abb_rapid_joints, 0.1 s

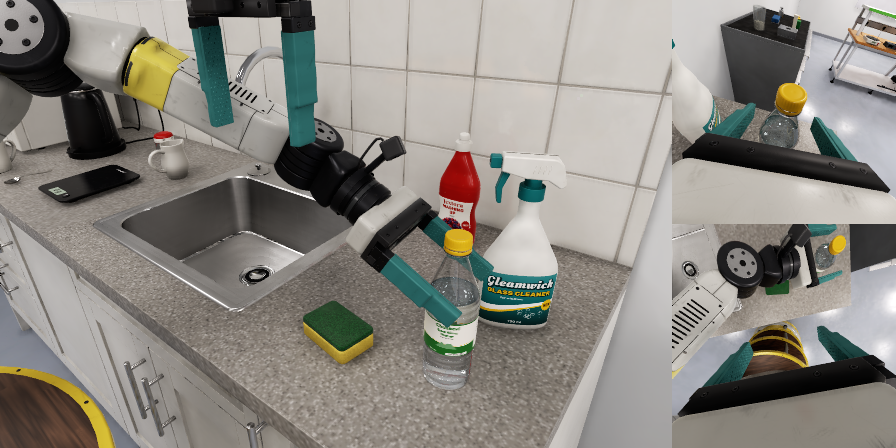R joints -6 0 -3 89 -9 91 3, 471 -204 1267, 0 0 -100, 0 -100 0, 110. L joints -15 49 27 84 49 27 -99, 613 -375 1058, 8 -86 -50, -100 -9 0, 95. Camera 182 -557 1384, 66 59 -46, 65 -76 -4
T_ROB_R: MoveAbsJ [-5.8,0.3,-2.6,88.7,-9.1,91.4,3.1], vmax, fine, tool0;
T_ROB_R: g_MoveTo 110.0;
T_ROB_L: MoveAbsJ [-14.7,49.4,27.4,84.3,49.4,26.9,-98.6], vmax, fine, tool0;
T_ROB_L: g_MoveTo 94.9;

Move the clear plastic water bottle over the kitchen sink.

T_ROB_L: MoveAbsJ [-13.5,51.5,28.9,84.8,49.8,25.3,-101.1], vmax, fine, tool0;
